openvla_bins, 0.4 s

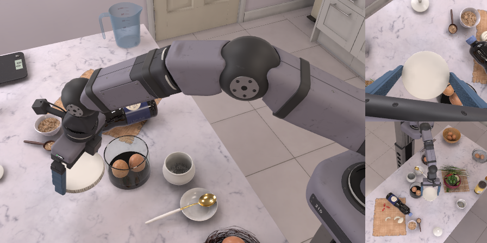R -255 113 830, -26 57 78, 40 -66 63, 123. Camera 809, 0 -68 -73

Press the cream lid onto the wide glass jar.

161 83 155 128 128 128 195
